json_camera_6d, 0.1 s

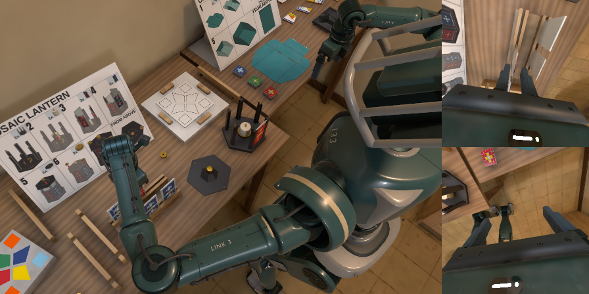R 350 -267 1123, -6 51 86, 74 -56 38, 110. L -249 111 962, -6 51 86, 73 60 -31, 23. Base. Camera 1039, 6 -51 -86
{"right": {"position": [0.350, -0.267, 1.123], "rotation": [-0.672, -0.656, 0.343, 0.738, -0.556, 0.383], "gripper": 0.110}, "left": {"position": [-0.249, 0.111, 0.962], "rotation": [0.677, -0.612, 0.409, 0.734, 0.604, -0.310], "gripper": 0.023}, "base": [0.000, 0.000, 0.000]}

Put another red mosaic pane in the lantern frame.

{"right": {"position": [0.350, -0.267, 1.123], "rotation": [-0.672, -0.656, 0.343, 0.738, -0.556, 0.383], "gripper": 0.110}, "left": {"position": [-0.250, 0.111, 0.964], "rotation": [0.676, -0.612, 0.410, 0.734, 0.605, -0.308], "gripper": 0.023}, "base": [0.000, 0.000, 0.000]}
